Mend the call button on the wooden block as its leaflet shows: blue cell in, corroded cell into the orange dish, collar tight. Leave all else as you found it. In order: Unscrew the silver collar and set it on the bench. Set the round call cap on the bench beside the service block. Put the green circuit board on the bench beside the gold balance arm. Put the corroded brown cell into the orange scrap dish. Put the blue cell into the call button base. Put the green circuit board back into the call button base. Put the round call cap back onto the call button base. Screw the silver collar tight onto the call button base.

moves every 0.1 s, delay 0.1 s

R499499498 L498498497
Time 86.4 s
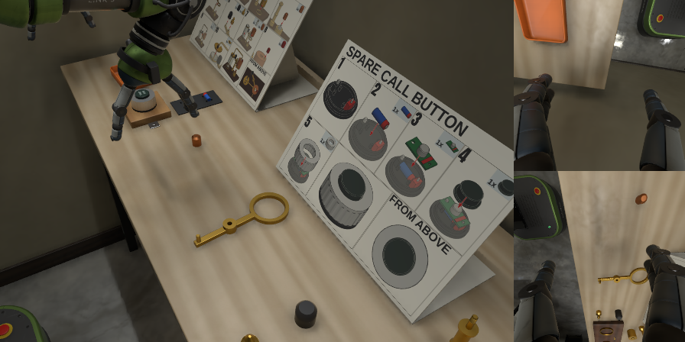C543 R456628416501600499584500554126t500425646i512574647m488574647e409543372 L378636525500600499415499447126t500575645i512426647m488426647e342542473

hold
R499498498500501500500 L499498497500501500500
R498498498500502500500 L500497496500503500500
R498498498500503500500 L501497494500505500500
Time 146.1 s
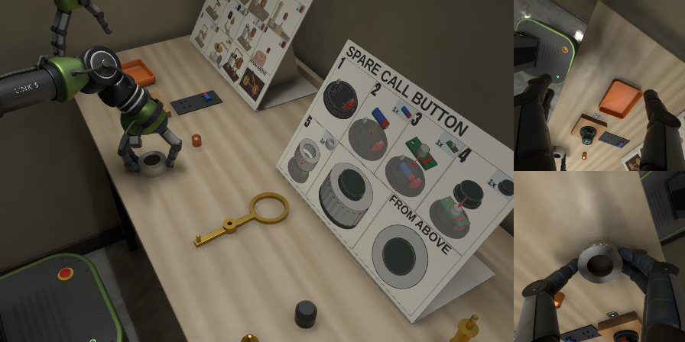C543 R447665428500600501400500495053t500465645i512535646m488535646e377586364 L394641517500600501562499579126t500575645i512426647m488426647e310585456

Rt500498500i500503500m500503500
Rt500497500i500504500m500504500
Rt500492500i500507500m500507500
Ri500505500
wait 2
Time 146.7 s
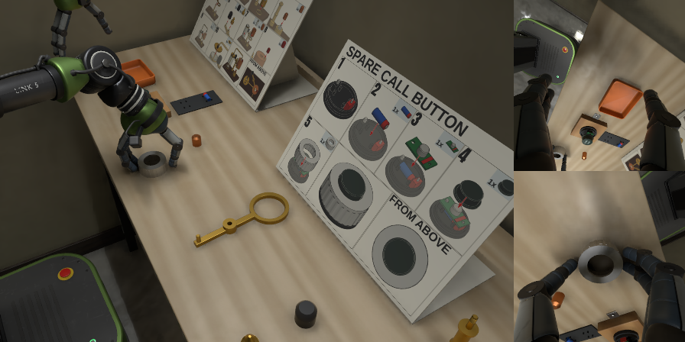C543 R447665428500600501400500495068t500457645i512542647m488542646e377586364 L394641517500600501562499579126t500575645i512426647m488426647e310585456

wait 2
R499495500
R499489500
R500478499
R500470500t500501500i500499500m500499500
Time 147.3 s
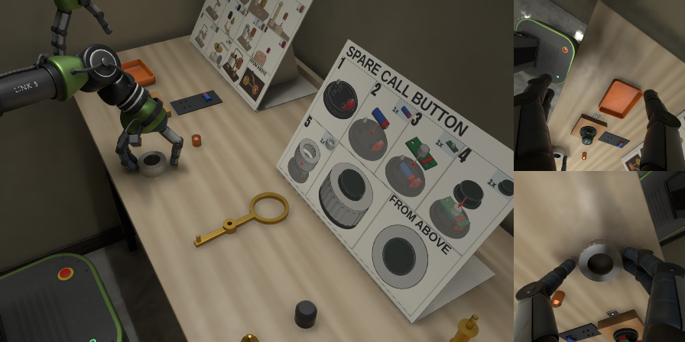C543 R447664429500600501400500495070t500456645i512542646m488543646e377586364 L394641517500600501562499579126t500575645i512426647m488426647e310585456

R498466508501498500500
R495467518501496500500
R492472528500493500500t500504500i500497500m500497500
R491478536500491501500t500503500
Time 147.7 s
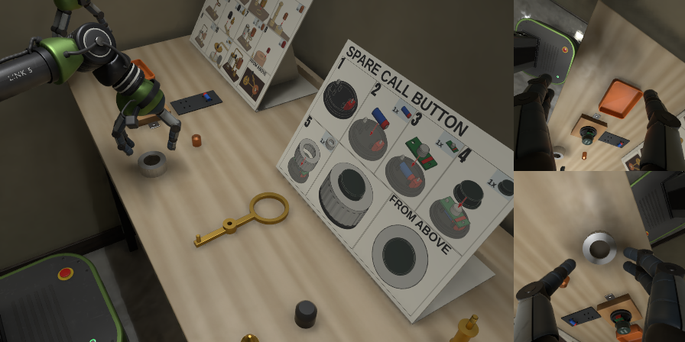C543 R447653431500600501400500493068t500457645i512542646m488542646e376586363 L394641517500600501562499579126t500575645i512426647m488426647e310585456

R491484540500489501500t500506500i500496500m500495500
R490488542500489501500t500502500m500497500
R489491543500489500500t500505500i500496500m500496500
R489494545500489500500t500501500i500498500m500498500
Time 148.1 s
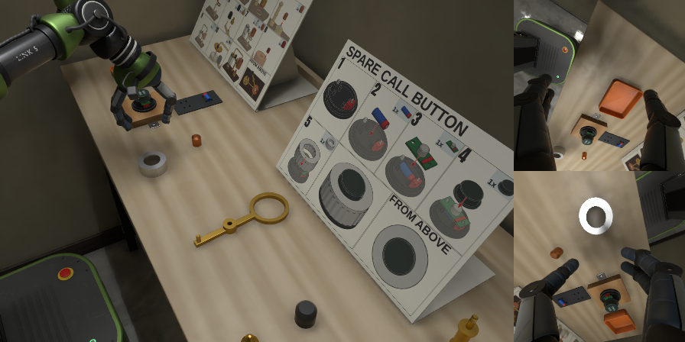C543 R444647444499600501402500481060t500462645i512538647m488538646e381587368 L394641517500600501562499579126t500575645i512426647m488426647e310585456

R488498545500488500500t500504500i500497500m500497500
R488500545501488500500t500500501i500499500m500500501
R487502544501488500500t500504500i500497500m500497500
R488504543501489501500t500501500
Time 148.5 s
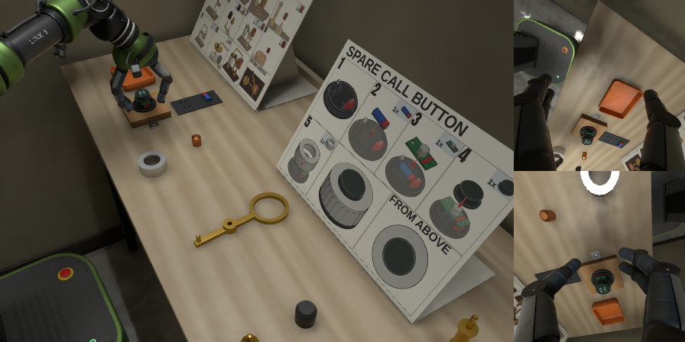C543 R440646460500600500405500468054t500464645i512536647m488536647e386587377 L394641517500600501562499579126t500575645i512426647m488426647e310585456

R488506539501489501500t500504499i500497499m500497499
R488508535501490500500t500501500i500499500m500499500
R490507527501492500500t500499500
R493504519500495500500t500499500
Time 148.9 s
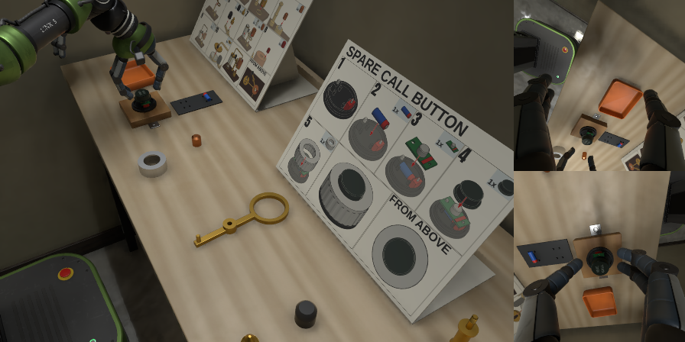C543 R436648474499600501411499455049t500467645i512533646m488533646e390586386 L394641517500600501562499579126t500575645i512426647m488426647e310585456

R496502510t500499500
hold
hold
R500499499501500500500
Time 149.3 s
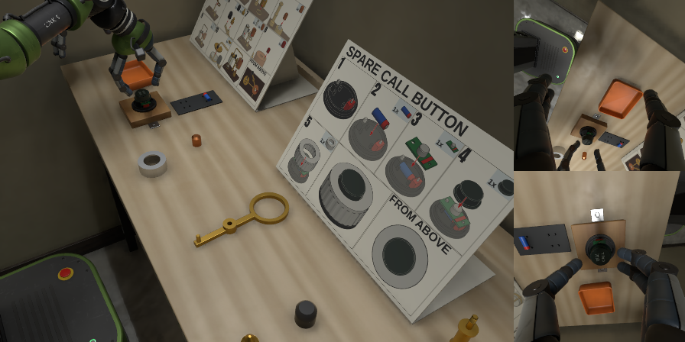C543 R435650480499600500413499451050t500466645i512533647m488534646e391585391 L394641517500600501562499579126t500575645i512426647m488426647e310585456

hold
hold
R499501499i500499500m500499500
R499502500i500499500m500499500
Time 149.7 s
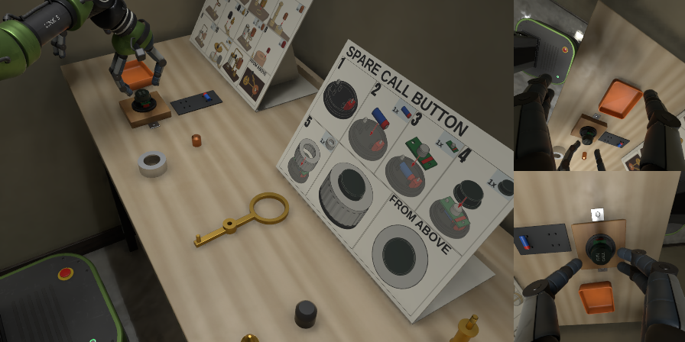C543 R435650480499600501413500451050t500466645i512533647m488534646e391585390 L394641517500600501562499579126t500575645i512426647m488426647e310585456

R499504500t500504500i500497500m500497500
R500505500t500503500m500497500
R500506499t500506499i500495499m500495499
R500507499t500502500i500497500m500497500
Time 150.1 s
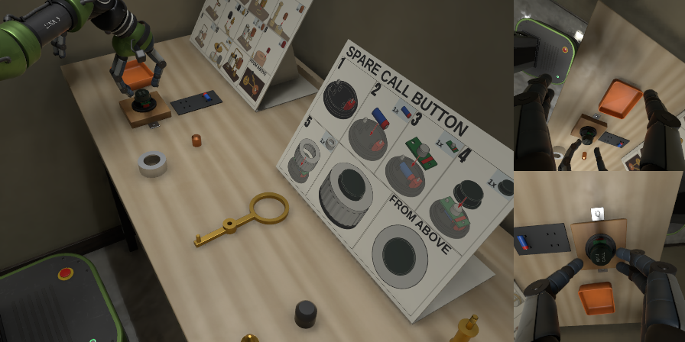C543 R435651480499600501413500451046t500468645i512531647m488531647e391585391 L394641517500600501562499579126t500575645i512426647m488426647e310585456

R499507499t500504500i500497500m500497500
R499506499t500500501
R499506499t500503500i500498500m500498500
R499506499t500501500i500500501m500500501
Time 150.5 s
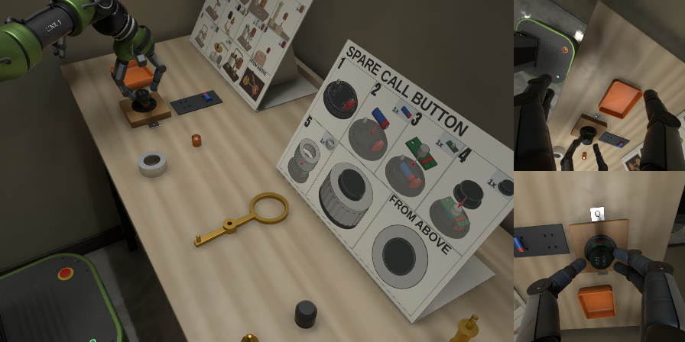C543 R435653480499600501413499451039t500472645i512528646m488528646e391585391 L394641517500600501562499579126t500575645i512426647m488426647e310585456

R499505499t500499500
R499503499t500499500
R499502499
Ri500499499m500499499
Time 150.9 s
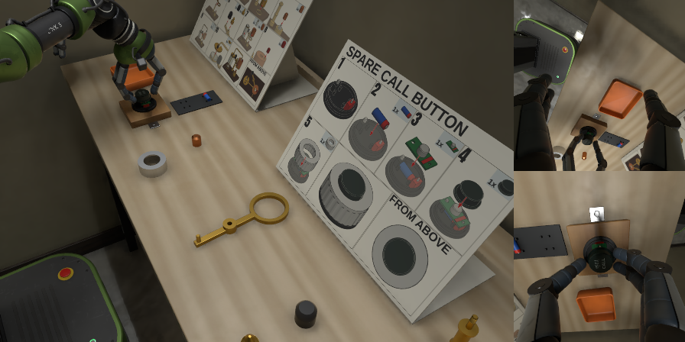C543 R435655480499600501413500451039t500472645i512528647m488528647e391585391 L394641517500600501562499579126t500575645i512426647m488426647e310585456

hold
hold
Rt500504500i500496500m500496500
Rt500511500i500489500m500489500
Rt500503500i500498500m500498500
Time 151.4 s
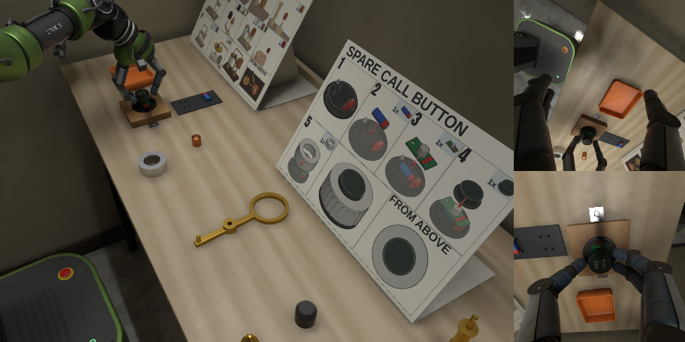C543 R434656480499600501413500451036t500473645i512526646m488526646e391585391 L394641517500600501562499579126t500575645i512426647m488426647e310585456

Ri500500501m500500501
Rt500503499i500498499m500498499
Rt500507498i500495499m500495499
Rt500507498m500494498
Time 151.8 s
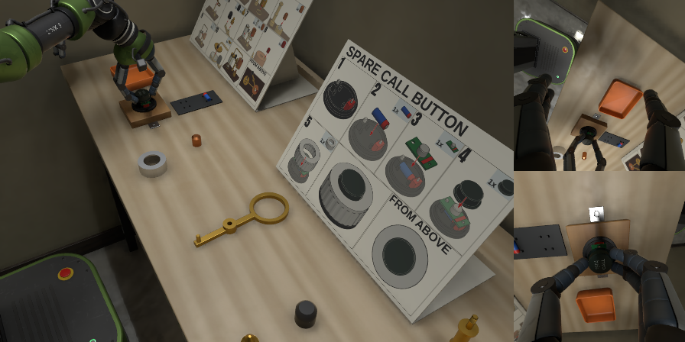C543 R434656480499600501413500451029t500476645i512523647m488523647e391585391 L394641517500600501562499579126t500575645i512426647m488426647e310585456

Rt500507498i500495498
Ri500495498
hold
Ri500495499
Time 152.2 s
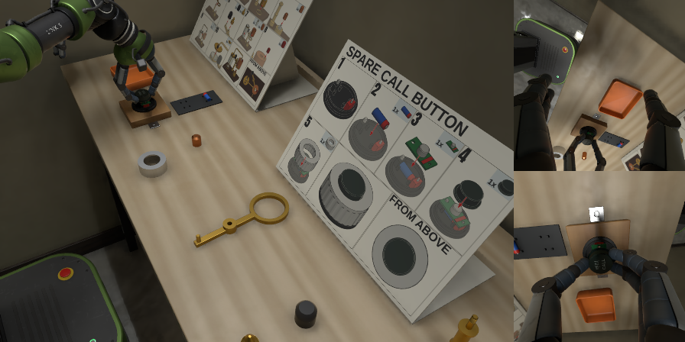C543 R434656480499600501413500451027t500478645i512522646m488522646e391585391 L394641517500600501562499579126t500575645i512426647m488426647e310585456

hold
hold
hold
R500498500
R500497500
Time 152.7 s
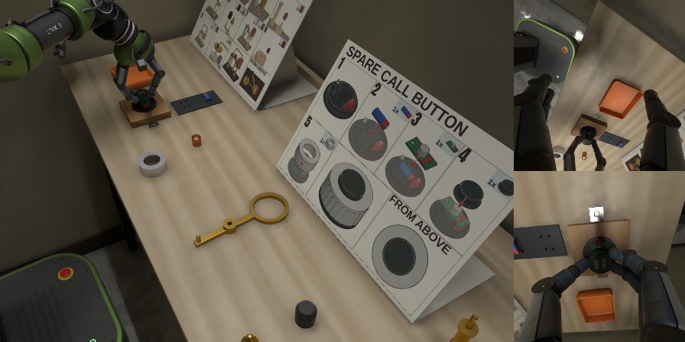C543 R434656480499600501413500451027t500478645i512522646m488522646e391585391 L394641517500600501562499579126t500575645i512426647m488426647e310585456

R499495500
R499494499
R499494499
R500494499
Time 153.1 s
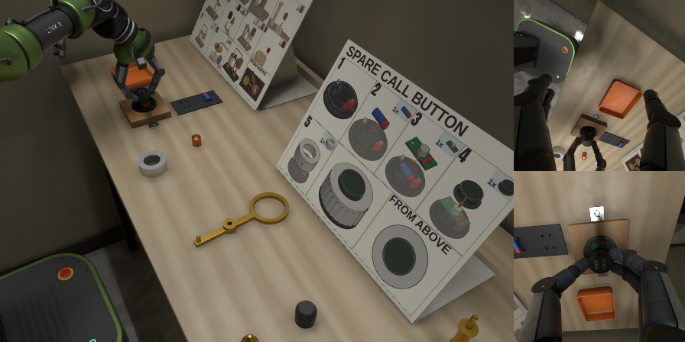C543 R434655480499600501413500451027t500478645i512522646m488522646e391585391 L394641517500600501562499579126t500575645i512426647m488426647e310585456

R500494499
R500494499
R500495499
R499495499
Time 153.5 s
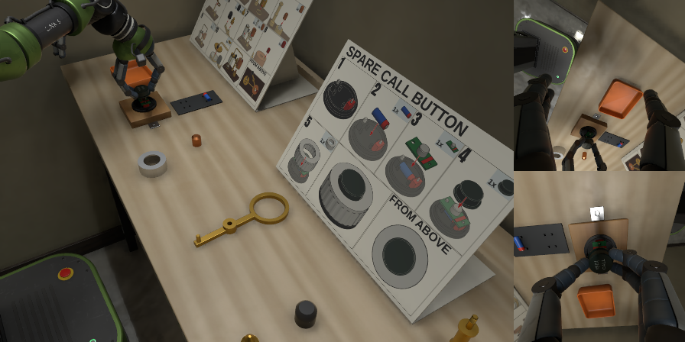C543 R435652480499600501413500451027t500478645i512522646m488522646e391585391 L394641517500600501562499579126t500575645i512426647m488426647e310585456

R499494499
R499494499
hold
hold
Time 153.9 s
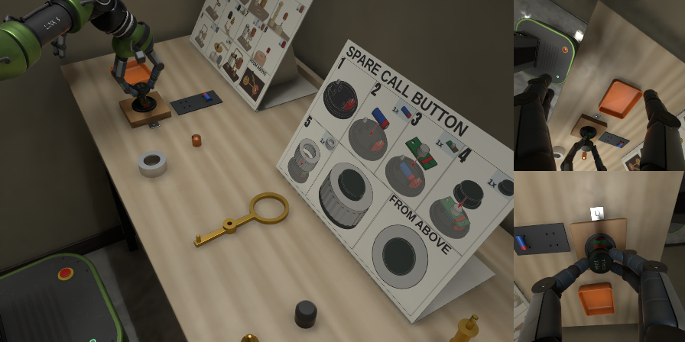C543 R434651480499600501413500451027t500478645i512522646m488522646e391585391 L394641517500600501562499579126t500575645i512426647m488426647e310585456

R499498499
hold
R499499499
hold
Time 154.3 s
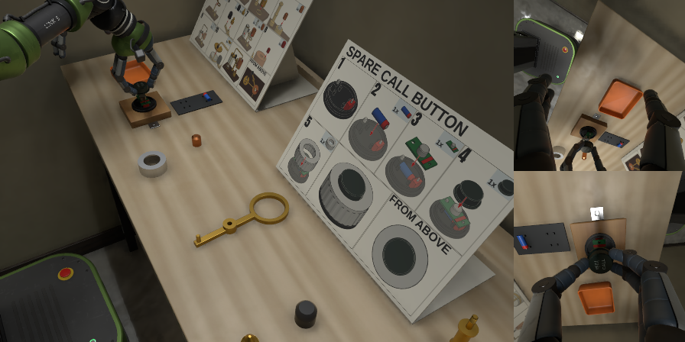C543 R434650480499600501413500451027t500478645i512522646m488522646e391585391 L394641517500600501562499579126t500575645i512426647m488426647e310585456

hold
R502499492
R504498483
R506497471
R507497462
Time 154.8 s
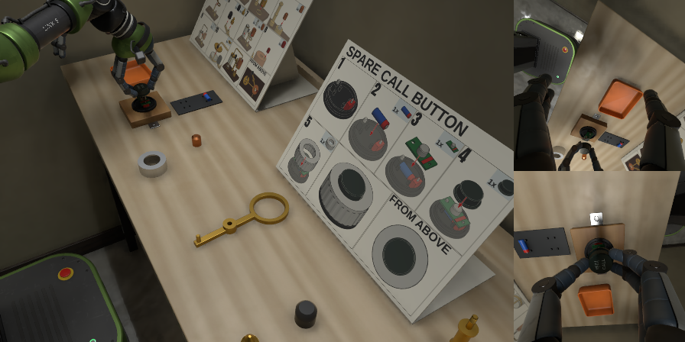C543 R435650477499600501413500451027t500478645i512522646m488522646e390585389 L394641517500600501562499579126t500575645i512426647m488426647e310585456

R506499457
R505502456
R502507457
R500514459
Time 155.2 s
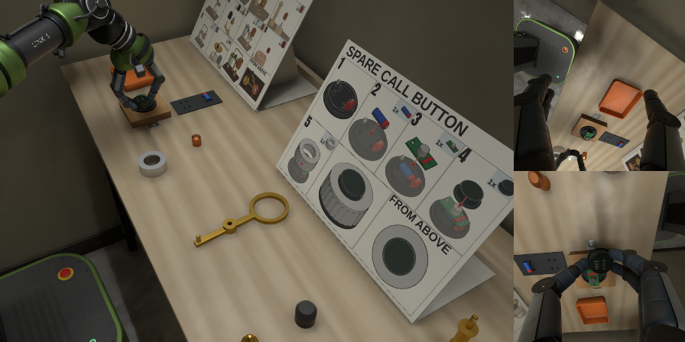C543 R437650463499600501413500451027t500478645i512522646m488522646e387587377 L394641517500600501562499579126t500575645i512426647m488426647e310585456

R499522464
R498528470499500499500
R499528479
R499524488
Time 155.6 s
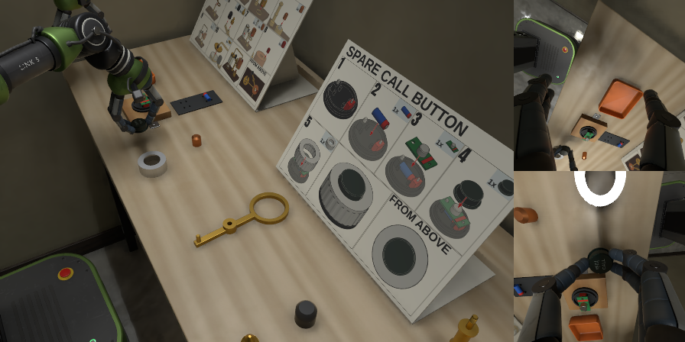C543 R437658451499600501413500451027t500478645i512522646m488522646e382587368 L394641517500600501562499579126t500575645i512426647m488426647e310585456

R500516494
hold
hold
hold
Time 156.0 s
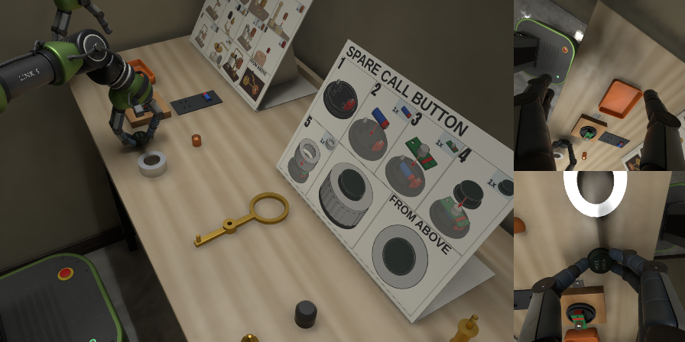C543 R438663449500600500413500451027t500478645i512522646m488522646e381587367 L394641517500600501562499579126t500575645i512426647m488426647e310585456

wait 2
R499500500
R499501500
R499502499
R499503499
R499503499
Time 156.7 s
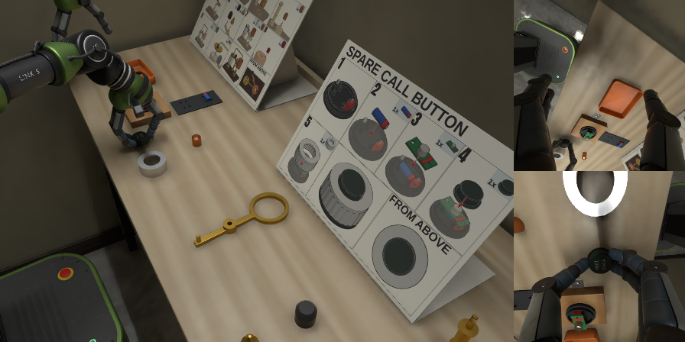C543 R437664449500600500413500451027t500478645i512522646m488522646e381587367 L394641517500600501562499579126t500575645i512426647m488426647e310585456

R500503499
R499503499
R499503499
R499503500
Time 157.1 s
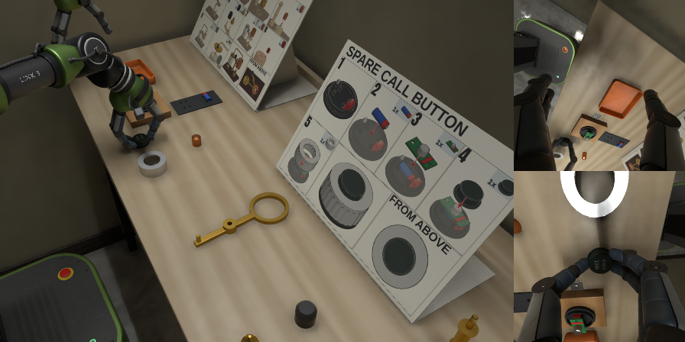C543 R437665448500600500413500451027t500478645i512522646m488522646e382587368 L394641517500600501562499579126t500575645i512426647m488426647e310585456

R500503500
R500503499
R500503499
R499499499
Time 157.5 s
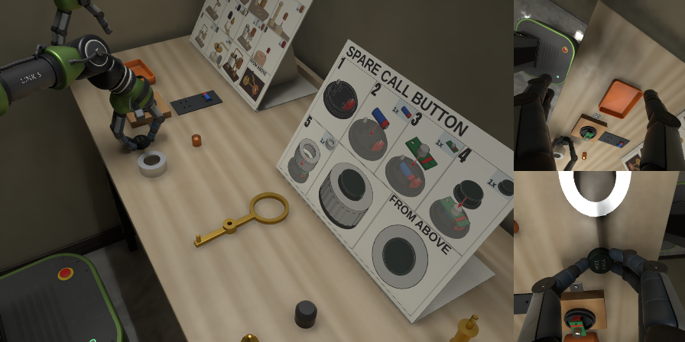C543 R437666449500600500413500451027t500478645i512522646m488522646e382587368 L394641517500600501562499579126t500575645i512426647m488426647e310585456

hold
hold
hold
hold
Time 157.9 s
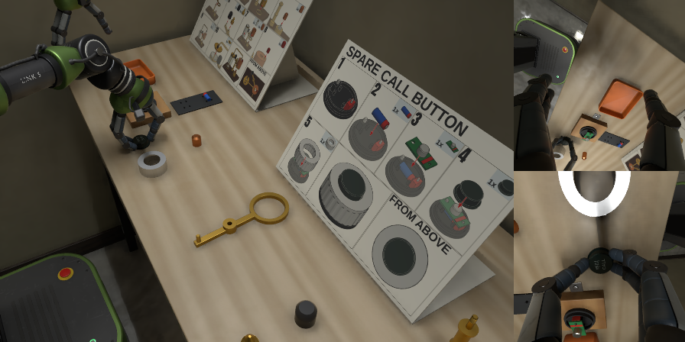C543 R437666449500600500413500451027t500478645i512522646m488522646e382587368 L394641517500600501562499579126t500575645i512426647m488426647e310585456

hold
Rt500503499i500497499m500497499
Rt500501500i500499500m500499500
Rt500499500i500501500m500501500
Rt500498500i500503500m500503500
Rt500496500i500504500m500504500
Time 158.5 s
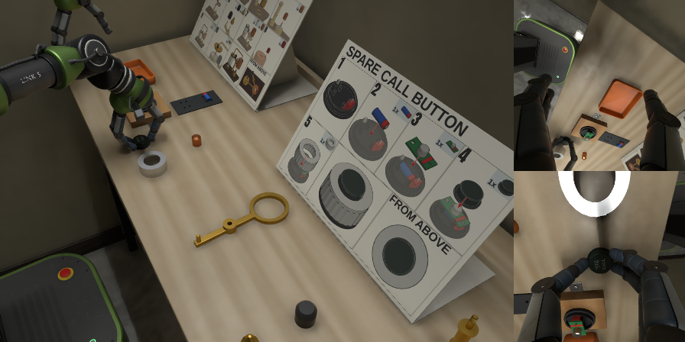C543 R437666449500600500413500451029t500477645i512523647m488523646e382587368 L394641517500600501562499579126t500575645i512426647m488426647e310585456

Rt500494500i500505500m500505500
Ri500504500
Ri500503500
hold
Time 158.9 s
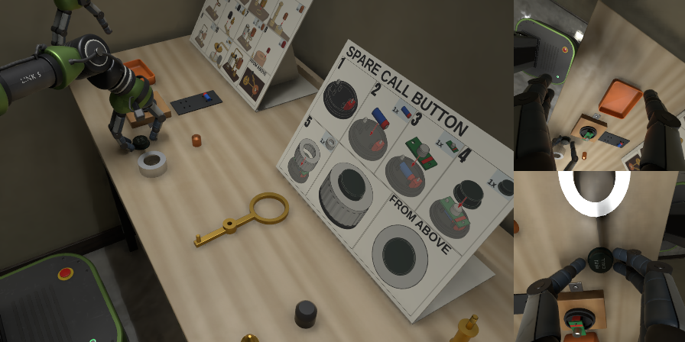C543 R437666449500600500413500451040t500471645i512528647m488528647e382587368 L394641517500600501562499579126t500575645i512426647m488426647e310585456

Rm500501500
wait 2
R499492499
R499483500
R499472506
R498467515i500499500
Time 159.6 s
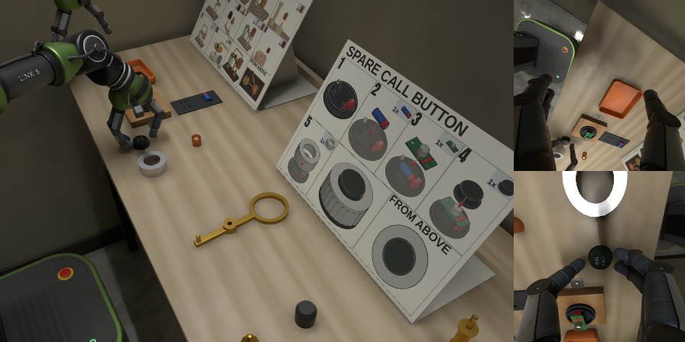C543 R437663449500600500413500451041t500470645i512529647m488529647e381587367 L394641517500600501562499579126t500575645i512426647m488426647e310585456

R498468526t500504499i500497499m500497499
R497473535t500502500i500498500m500498500
R496482542t500503500i500498500m500498500
R495490545t500501501m500498501
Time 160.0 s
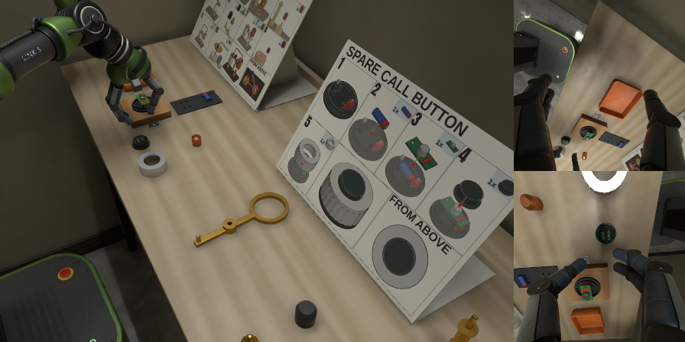C543 R437652458500600500413500451037t500473645i512527646m488527646e384587371 L394641517500600501562499579126t500575645i512426647m488426647e310585456

R495497545t500502500i500498500m500498500
R495501544t500501500
R495504537501500501500m500499500
R496505528
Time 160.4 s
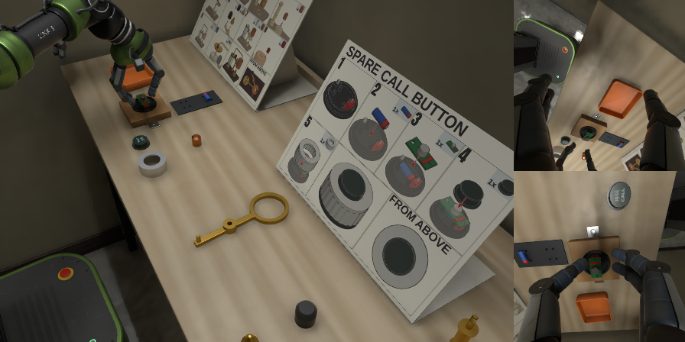C543 R435652474500600500413500451034t500474645i512525646m488525646e389586384 L394641517500600501562499579126t500575645i512426647m488426647e310585456

R497503515
R498501506
hold
hold
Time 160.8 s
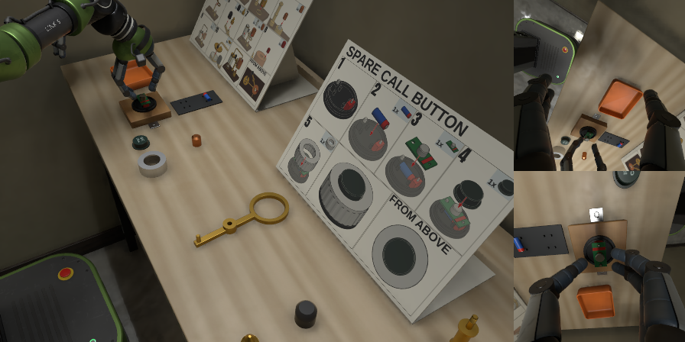C543 R434653480499600501413499451034t500474645i512525646m488525647e391585391 L394641517500600501562499579126t500575645i512426647m488426647e310585456

R500500499
hold
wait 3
R499500499
R499502499
